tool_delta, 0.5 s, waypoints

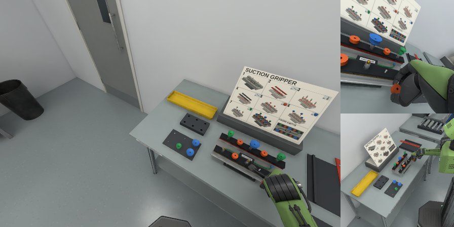R 400 635 173, 0 100 0, 87 0 50, 20, tips 15 29 124, 24 64 125, 7 64 125, -10 44 55. Base. Camera 1597, 0 74 67, 100 0 0

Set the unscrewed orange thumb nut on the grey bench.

R465475572500500468485t501513496i499493498m500492497r500500500 B500500500
